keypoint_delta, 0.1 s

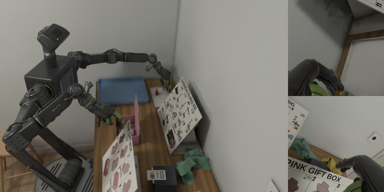R -132 810 964, 20 98 -4, 96 -21 -20, 96, tips 15 -12 123, 23 106 124, 6 106 125, -10 40 66, -21 39 60. L 183 1059 1731, 10 98 15, -84 0 54, 8, tips 15 -33 124, 24 -57 126, 6 -55 125, -10 -40 65, -21 -39 59. Base. Camera 1142, 1 56 83, 100 -3 0

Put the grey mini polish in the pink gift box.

R500500500500500499500499499t500500500i499500500m499500500r500500500l500500500 L500466500506501494493501503t500493498i499505499m500502499r500500498l501500498 B500500500
